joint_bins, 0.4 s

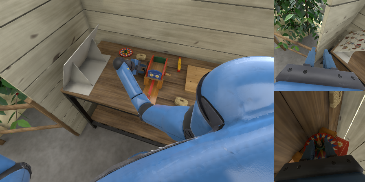R joints 2 27 82 -53 -100 136, 594 -409 69, 1 -79 -61, 45 -54 71, 34. L joints 25 38 121 30 -107 168, 623 354 332, 81 -14 -58, -17 -99 0, 28. Torso joints 576. Base. Head -32 55. Camera 91 -38 691, 48 -30 -82, -53 -85 0

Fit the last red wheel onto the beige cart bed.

127 129 128 128 126 128 113 128 126 130 128 128 128 76 128 128 128 128 128 128
